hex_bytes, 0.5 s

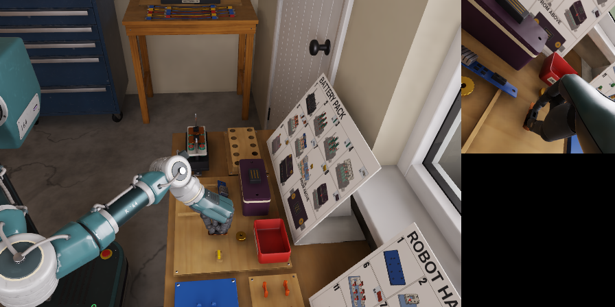R -16 732 553, 0 99 -10, 100 0 3, 4, tips 15 34 125, 16 62 126, 6 44 64, -10 42 58, -21 42 52. Camera 758, 2 65 76, 100 -2 0

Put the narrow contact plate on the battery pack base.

7F78027C9800800800FFF800800800800800800800800800800800800800800800
